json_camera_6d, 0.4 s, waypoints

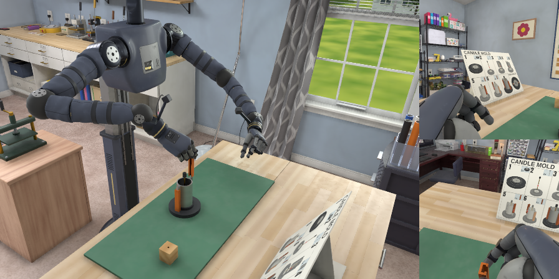R -65 53 1182, 30 58 76, 81 28 -52, 5, tips 13 33 124, 16 60 126, 6 45 65, -10 42 58, -22 41 52. L 144 60 1366, -48 82 -31, -48 5 88, 14, tips 15 -26 124, 15 -67 126, 6 -44 74, -10 -40 66, -21 -39 60. Base. Camera 814, 3 -88 -47
{"right": {"position": [-0.065, 0.053, 1.182], "rotation": [0.513, -0.769, 0.382, 0.806, 0.278, -0.523], "gripper": 0.005, "thumb": [0.013, 0.033, 0.124], "index": [0.016, 0.060, 0.126], "middle": [0.006, 0.045, 0.065], "ring": [-0.010, 0.042, 0.058], "little": [-0.022, 0.041, 0.052]}, "left": {"position": [0.144, 0.060, 1.366], "rotation": [-0.731, -0.573, -0.370, -0.481, 0.048, 0.875], "gripper": 0.014, "thumb": [0.015, -0.026, 0.124], "index": [0.015, -0.067, 0.126], "middle": [0.006, -0.044, 0.074], "ring": [-0.010, -0.040, 0.066], "little": [-0.021, -0.039, 0.060]}, "base": [0.000, 0.000, 0.000]}

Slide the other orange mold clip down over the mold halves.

{"right": {"position": [-0.065, 0.056, 1.186], "rotation": [0.522, -0.785, 0.332, 0.804, 0.323, -0.499], "gripper": 0.000, "thumb": [0.014, 0.040, 0.123], "index": [0.017, 0.052, 0.123], "middle": [0.006, 0.045, 0.065], "ring": [-0.010, 0.042, 0.057], "little": [-0.021, 0.041, 0.052]}, "left": {"position": [0.144, 0.060, 1.367], "rotation": [-0.731, -0.573, -0.370, -0.481, 0.048, 0.875], "gripper": 0.014, "thumb": [0.015, -0.026, 0.125], "index": [0.015, -0.067, 0.126], "middle": [0.006, -0.044, 0.075], "ring": [-0.010, -0.040, 0.066], "little": [-0.021, -0.039, 0.059]}, "base": [0.000, 0.000, 0.000]}
